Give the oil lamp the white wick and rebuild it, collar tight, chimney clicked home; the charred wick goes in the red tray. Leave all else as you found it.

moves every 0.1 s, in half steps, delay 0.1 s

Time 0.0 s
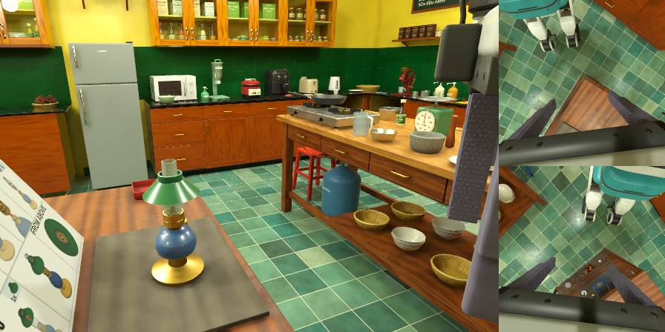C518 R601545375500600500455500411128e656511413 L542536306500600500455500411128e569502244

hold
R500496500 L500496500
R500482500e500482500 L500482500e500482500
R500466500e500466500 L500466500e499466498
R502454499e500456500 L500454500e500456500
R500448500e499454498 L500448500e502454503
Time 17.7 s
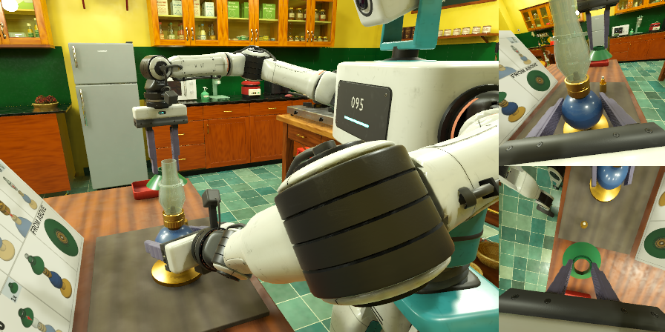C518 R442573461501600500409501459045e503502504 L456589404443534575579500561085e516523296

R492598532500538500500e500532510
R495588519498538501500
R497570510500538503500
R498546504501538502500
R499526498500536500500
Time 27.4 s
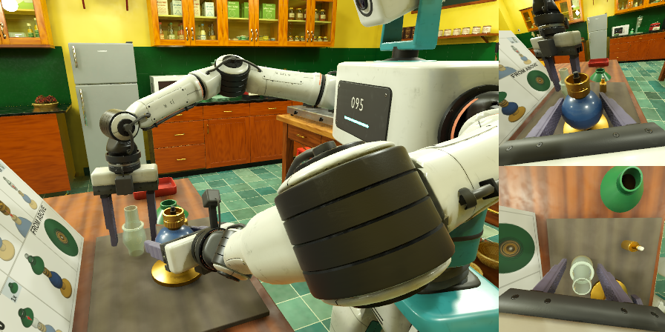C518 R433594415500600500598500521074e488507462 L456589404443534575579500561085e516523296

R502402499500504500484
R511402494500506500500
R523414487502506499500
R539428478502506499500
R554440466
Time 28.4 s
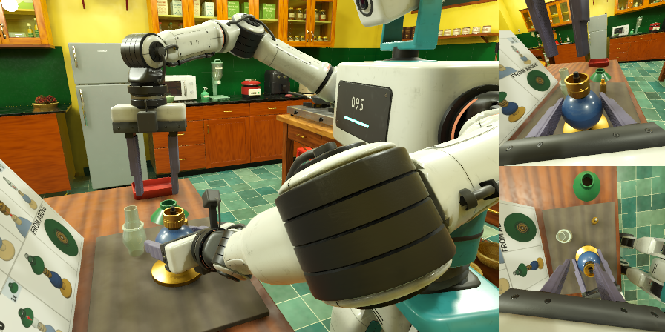C518 R454563402499600500599500512058e496485464 L456589404443534575579500561085e516523296

R533534480499504498500
R515548491499504498500
R506552498499504498500
R502544499
R498528501500502500500
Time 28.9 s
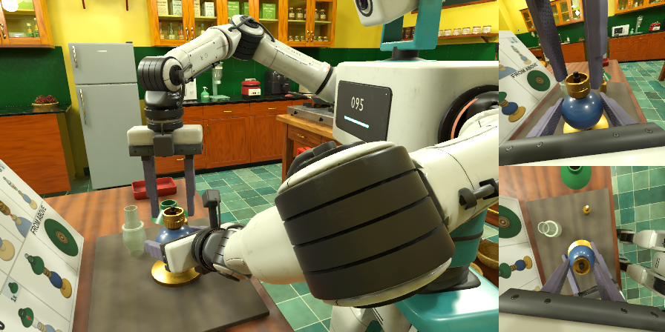C518 R461573398500600500600500507058e495486462 L456589404443534575579500561085e516523296

R500514500
R500504500
hold
R500500500500500500471
R500500500
hold
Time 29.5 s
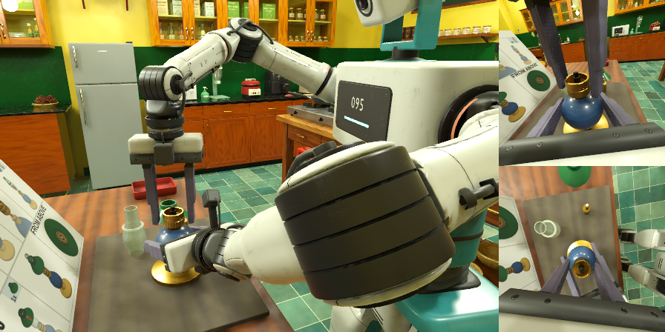C518 R461576398500600500600500507058e494488461 L456589404443534575579500561085e516523296

hold
hold
hold
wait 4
R500500500500482500500
R500500500500462500500
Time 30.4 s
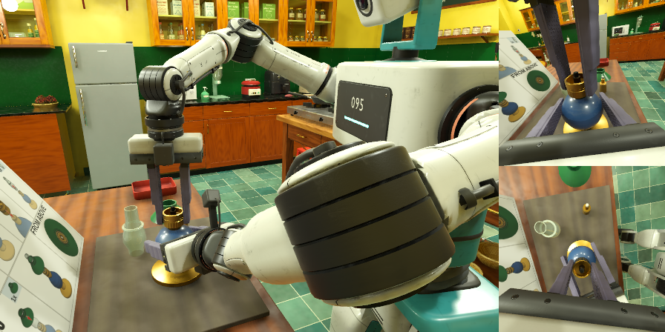C518 R460576398500600500600500509040e494488461 L456589404443534575579500561085e516523296

R500500500500444500500
R500500500500428500500e495510506
R500500500500412500500
R500500500500400500500
R500500500500396500500
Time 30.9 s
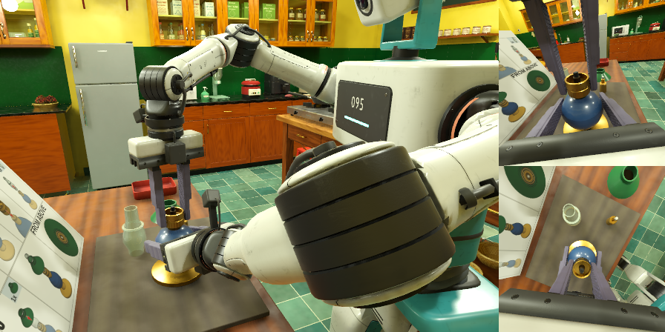C518 R460576398500600500573500569040e493490463 L456589404443534575579500561085e516523296

R500500500500394500500
R500500500500394500500
R500500500500394500500
R500500500500394500500e496512505
R500500500500394500500
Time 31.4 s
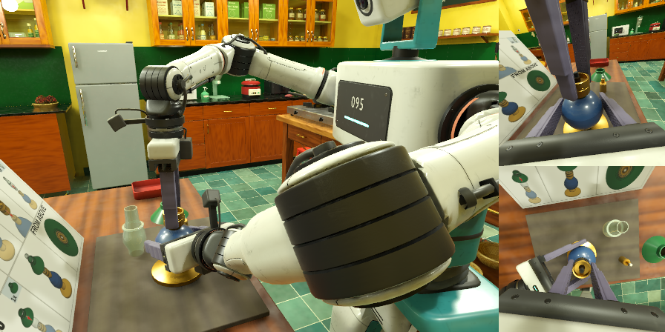C518 R460576398500600500481500598040e491496465 L456589404443534575579500561085e516523296

R500500500500394500500
R500500500500394500500
R501500502500396500500
R501500502500396500500
R501500502502394499500e497510500
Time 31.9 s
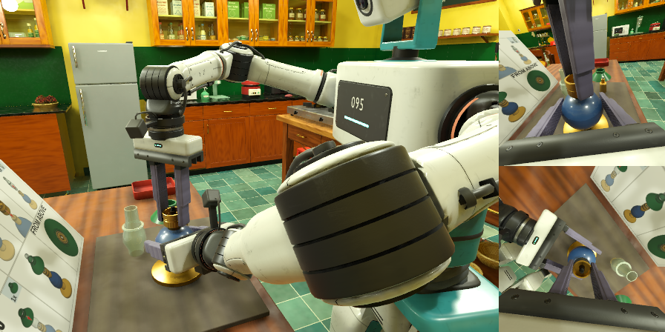C518 R460576398500600500407500536040e490500467 L456589404443534575579500561085e516523296

R500500500502394499500
R500500500500394500500
R500500500500394500500
R498500501500394500500
R498500501500394500500
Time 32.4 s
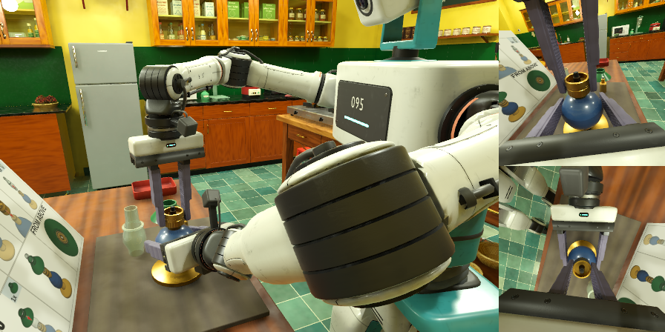C518 R461576398500600500420500440040e489504467 L456589404443534575579500561085e516523296

R498500501500394500500e500504503
R498500501500394500500
R500500500500394500500
R498500501500396500500
R498500501500394500500
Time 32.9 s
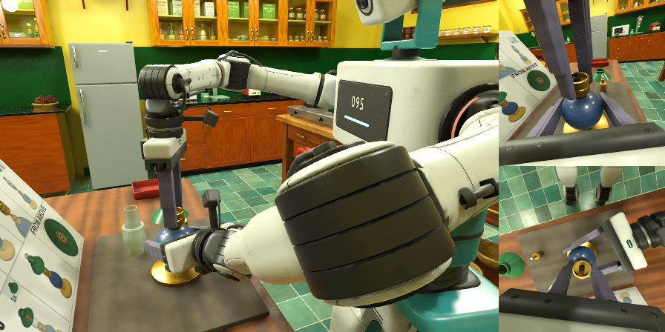C518 R461576398500600500508500400040e488507468 L456589404443534575579500561085e516523296

R500500500500402500514
R500500500500440500513
R500500500500478500500
hold
hold
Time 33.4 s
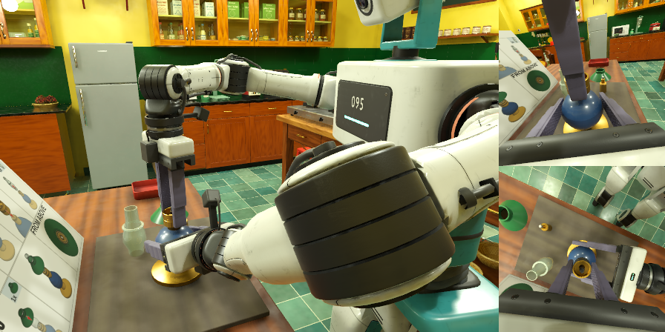C518 R461576398500600500561500421053e488509468 L456589404443534575579500561085e516523296

hold
R500500500500508500500
R500500500500546500500
R500500500500586500500e503486500
R500500500500604500500
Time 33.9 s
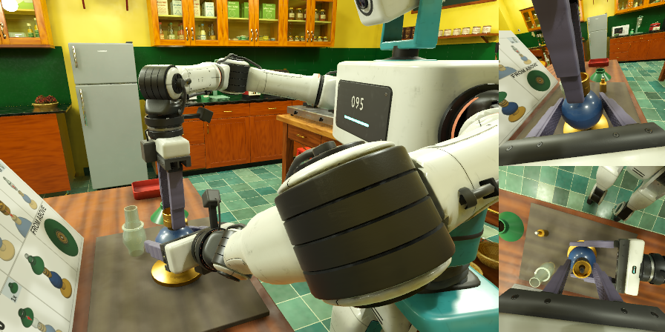C518 R461576398500600500540500409053e488508468 L456589404443534575579500561085e516523296

R500500500500606500500
R500500500500606500500
R500500500500608500500
R500500500500608500500
R500500500500606500500e504484499
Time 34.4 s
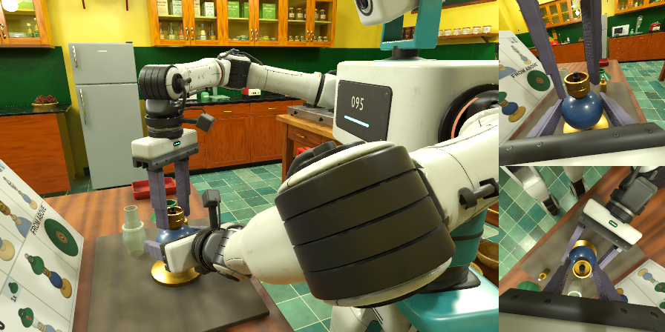C518 R460576398500600500443500418053e488505467 L456589404443534575579500561085e516523296

R500500500498606501500
R500498500500606500500
R500500500500608500500
R499500498500608500500
R500500500500606500500
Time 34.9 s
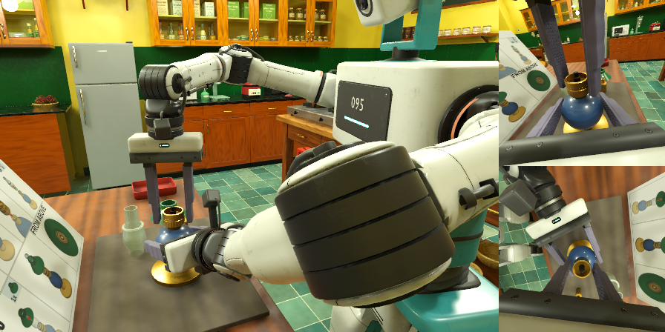C518 R460576398500600500401500515053e489501467 L456589404443534575579500561085e516523296

R500500500500606500500e506482501
R500500500498606501500
R500500500500606500500
R500500500500608500500
R500500500500608500500
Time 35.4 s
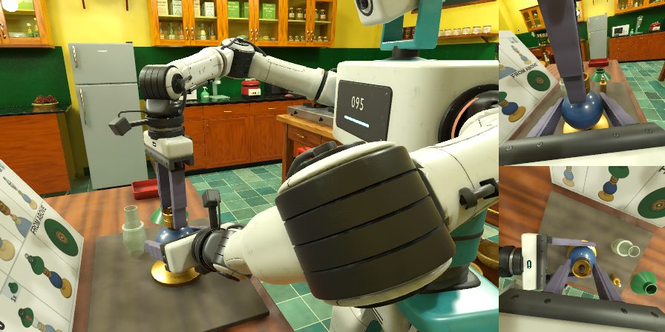C518 R460576398500600500452500588053e490498466 L456589404443534575579500561085e516523296

R500500500500606500500e508478494
R500500500500606500500
R500498500500606500500
R500500500500608500500
R500500500500608500500
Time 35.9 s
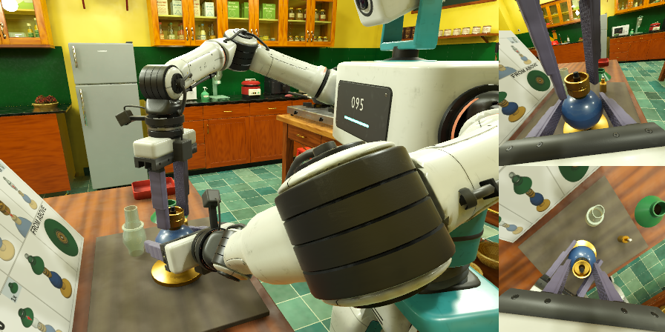C518 R461576398500600500549500587053e492493465 L456589404443534575579500561085e516523296

R500500500500606500500
R500500500500606500500
R500500500500600500500
R500500500500562500500
R500500500
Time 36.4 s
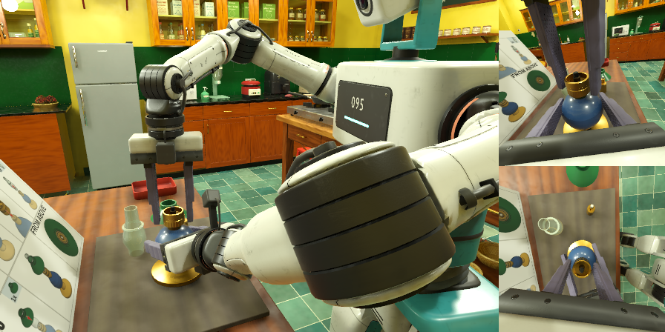C518 R460576398500600500600500510053e494488462 L456589404443534575579500561085e516523296

hold
R500500500500500500476
hold
hold
hold
hold
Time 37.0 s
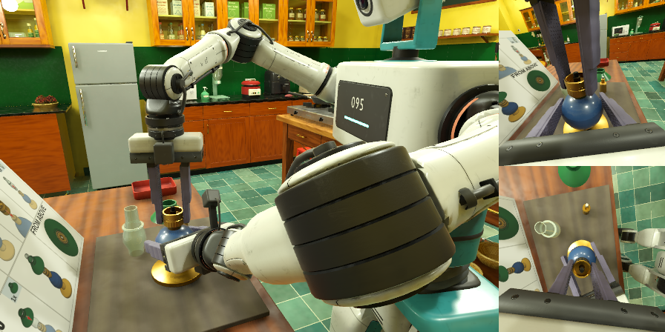C518 R460576398500600500600500506041e494488462 L456589404443534575579500561085e516523296

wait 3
R500500500500454500500
R500500500500408500500e493514508
R500500500500394500500
R500500500500394500500
R500500500500394500500
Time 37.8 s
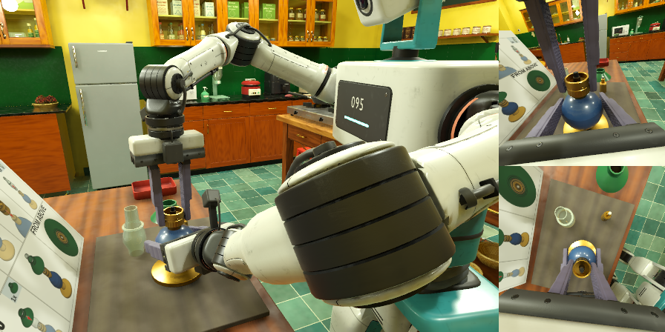C518 R460576398500600500576500565041e493491464 L456589404443534575579500561085e516523296

R500500500500394500500
R500500500500394500500
R500500500500392500500
R500500500500392500500e495512504
R500500500500394500500
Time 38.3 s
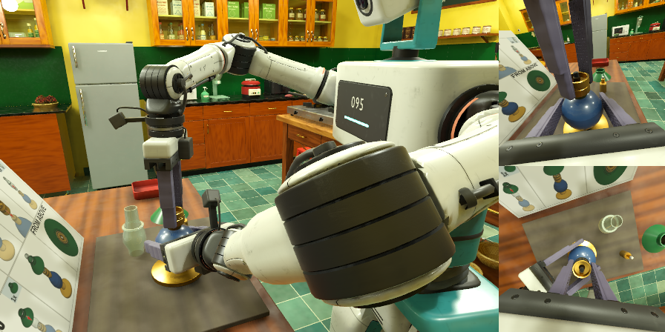C518 R460576398500600500484500599041e491496466 L456589404443534575579500561085e516523296

R500500500500394500500
R500500500500394500500
R500500500500394500500
R500500500500392500500
R500500500500392500500
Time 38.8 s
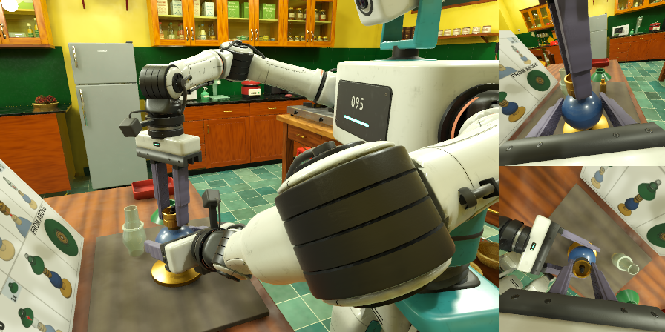C518 R460575398500600500408500539041e489501467 L456589404443534575579500561085e516523296

R500500500500394500500e498508501
R500500500501394502500
R500500500501392502500
R500500500500392500500
R500500500500394500500
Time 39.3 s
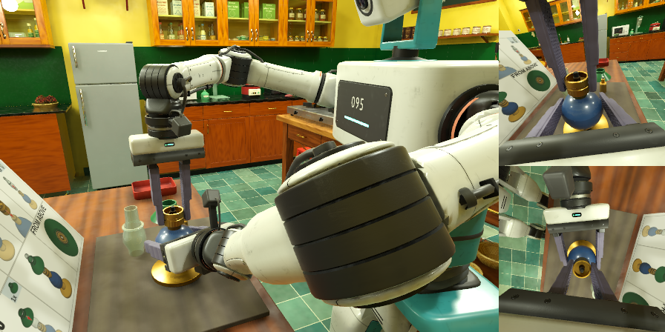C518 R460575398500600500419500441041e489504467 L456589404443534575579500561085e516523296

R500500500500394500500
R500500500500392500500
R500500500500392500500e499504498
R501500502500394500500
R501500502500394500500
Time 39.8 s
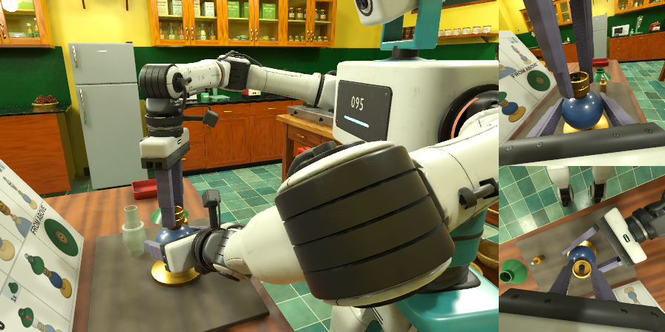C518 R460575398500600500497500400040e488507468 L456589404443534575579500561085e516523296

R501500502500400500514
R501500502500438500513
R501500502500478500500
R500500500
R499500498500508500500
